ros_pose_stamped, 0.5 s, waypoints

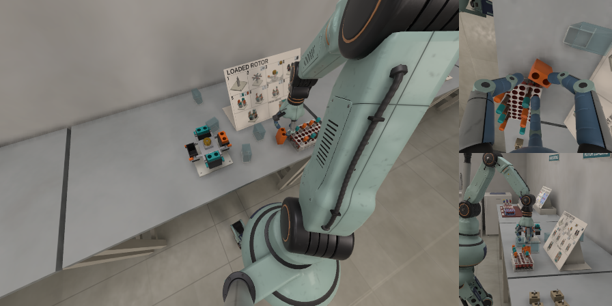R 328 -239 115, -10 -4 -99, 93 -35 -8, 47, tips 0 -31 146, 27 16 147, -28 16 146. Base. Camera 32 181 665, 45 -21 -87, -42 -91 0
pose: {position: {x: 0.3275, y: -0.2394, z: 0.1146}, orientation: {x: -0.822, y: -0.568, z: 0.050, w: 0.012}}
gripper: {position: 0.0470}
thumb: {thumb_x: 0.0000, thumb_y: -0.0311, thumb_z: 0.1461}
index: {index_x: 0.0274, index_y: 0.0160, index_z: 0.1465}
middle: {middle_x: -0.0275, middle_y: 0.0156, middle_z: 0.1463}
base: {forward: 0.0000, left: 0.0000, turn_left: 0.000}

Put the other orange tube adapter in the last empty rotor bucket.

pose: {position: {x: 0.3255, y: -0.2413, z: 0.0746}, orientation: {x: -0.821, y: -0.569, z: 0.051, w: 0.007}}
gripper: {position: 0.0469}
thumb: {thumb_x: 0.0000, thumb_y: -0.0310, thumb_z: 0.1462}
index: {index_x: 0.0279, index_y: 0.0163, index_z: 0.1465}
middle: {middle_x: -0.0281, middle_y: 0.0160, middle_z: 0.1463}
base: {forward: -0.0001, left: 0.0000, turn_left: 0.000}
